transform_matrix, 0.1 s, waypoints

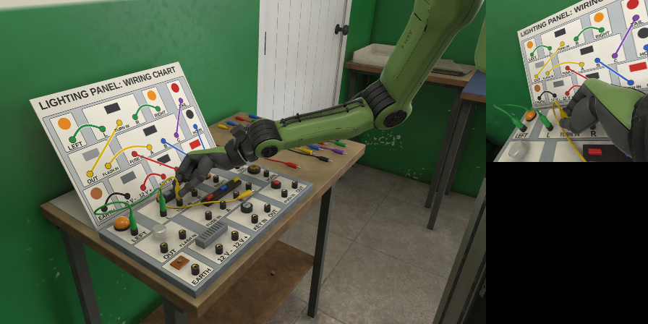R 544 -337 879, 67 40 -62, 51 -86 0, 0, tips 16 37 124, 16 58 125, 7 45 63, -11 43 56. Camera 588 395 1332, -22 -86 -47, -97 25 1
matrix: 0.532 0.512 0.675 0.544 0.316 -0.859 0.402 -0.337 0.786 0.000 -0.619 0.879; gripper: 0.000; thumb: 0.016 0.037 0.124; index: 0.016 0.058 0.125; middle: 0.007 0.045 0.063; ring: -0.011 0.043 0.056

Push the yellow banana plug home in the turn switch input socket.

matrix: 0.536 0.510 0.672 0.542 0.316 -0.860 0.401 -0.337 0.783 -0.003 -0.622 0.867; thumb: 0.018 0.061 0.114; index: 0.021 0.034 0.114; ring: -0.010 0.044 0.056
